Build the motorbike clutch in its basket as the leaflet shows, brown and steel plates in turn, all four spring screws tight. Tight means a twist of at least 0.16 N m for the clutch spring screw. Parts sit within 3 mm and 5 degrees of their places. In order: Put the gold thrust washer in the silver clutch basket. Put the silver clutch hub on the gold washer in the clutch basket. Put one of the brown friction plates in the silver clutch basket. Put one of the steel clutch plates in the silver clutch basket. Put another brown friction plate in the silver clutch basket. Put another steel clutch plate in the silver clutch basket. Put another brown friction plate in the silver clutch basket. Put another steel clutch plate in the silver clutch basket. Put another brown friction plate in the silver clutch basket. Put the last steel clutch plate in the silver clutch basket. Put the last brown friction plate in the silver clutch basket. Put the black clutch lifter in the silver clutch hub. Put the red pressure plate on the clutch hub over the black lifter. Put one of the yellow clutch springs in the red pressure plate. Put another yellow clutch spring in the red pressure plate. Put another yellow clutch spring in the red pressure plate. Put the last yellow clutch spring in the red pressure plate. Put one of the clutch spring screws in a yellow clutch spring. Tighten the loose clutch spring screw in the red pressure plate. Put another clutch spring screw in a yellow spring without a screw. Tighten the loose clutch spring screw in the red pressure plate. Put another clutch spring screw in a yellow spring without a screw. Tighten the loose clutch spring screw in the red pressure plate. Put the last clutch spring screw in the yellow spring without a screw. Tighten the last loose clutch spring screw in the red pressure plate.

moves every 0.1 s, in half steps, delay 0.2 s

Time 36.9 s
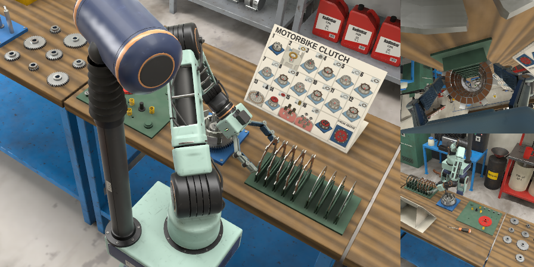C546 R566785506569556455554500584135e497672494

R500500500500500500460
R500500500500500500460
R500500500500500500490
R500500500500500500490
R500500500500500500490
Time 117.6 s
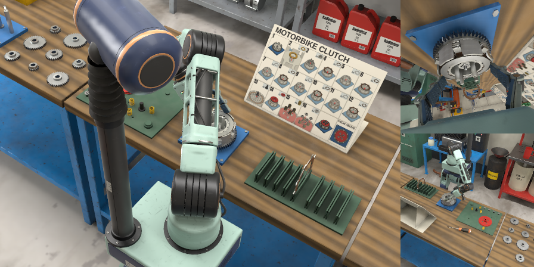C546 R527781540559571462554500584122e511680500

hold
hold
hold
R500466500
R502432500
R510416490498500500500
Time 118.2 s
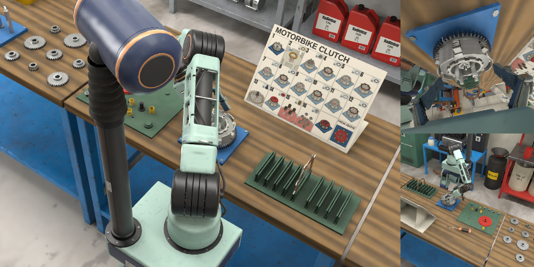C546 R527781540559571462554500584133e511680500

R527420479498500498500e520450468
R553442459497500494500
R574474441495502493500
R582492436495502493500
R584500435495500493500
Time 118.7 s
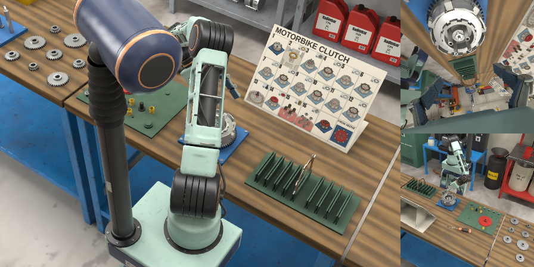C546 R538762531561568461554500584133e517665489

R585502433495500493500
R585502433495502493500
R585502433495502493500
R585502433495500493500
R583502433495500495500
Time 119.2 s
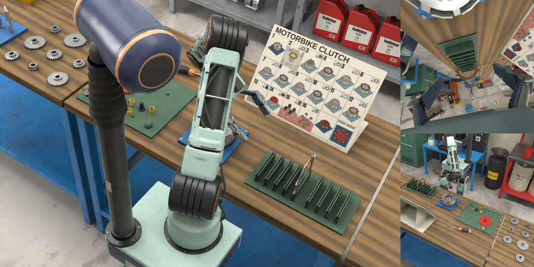C546 R559762515565563458554500584133e523658483

R583502433497500494500e532486476
R582510436497500493500
R574520441497500493500
R557540455
R539556470
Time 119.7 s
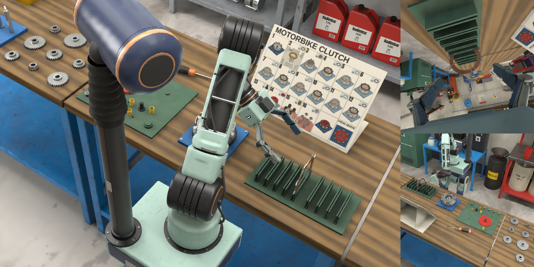C546 R582764497569557456554500584133e531654476

R523558483
R511548492
R504530497500500500500
R502516500
R500506500
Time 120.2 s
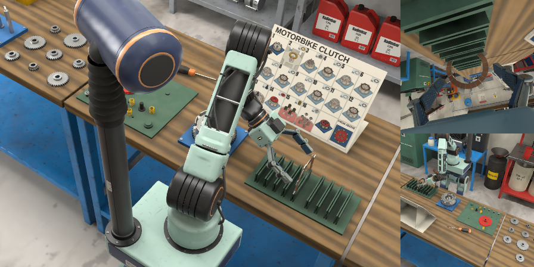C546 R590778491570556455555500584133e536661481

hold
hold
hold
R506512499
R509526496
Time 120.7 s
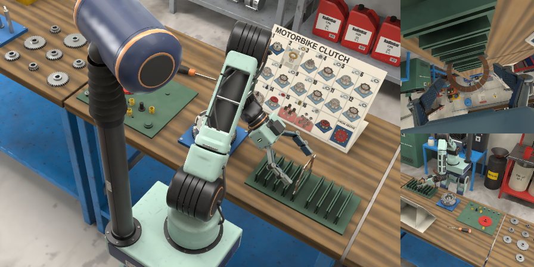C546 R590779491570556455554500584133e537661482

R513528493
R515524491
R509514494
hold
hold
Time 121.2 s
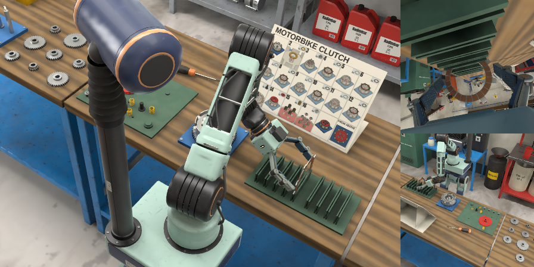C546 R593784489569556455555500584133e539665484

hold
R500500500500500500460
R500500500500500500460
R500500500500500500460
R500500500500500500460
R502500498500500500490
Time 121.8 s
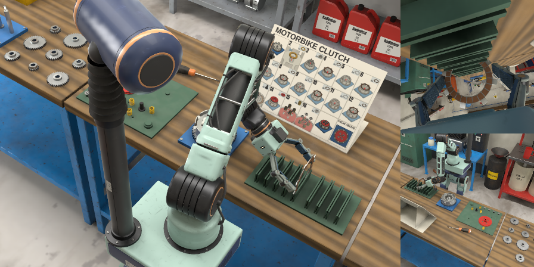C546 R593784489570556455555500584124e539665484

R502500498500500500490
R502500498500500500490
hold
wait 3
R500482500
R500462500
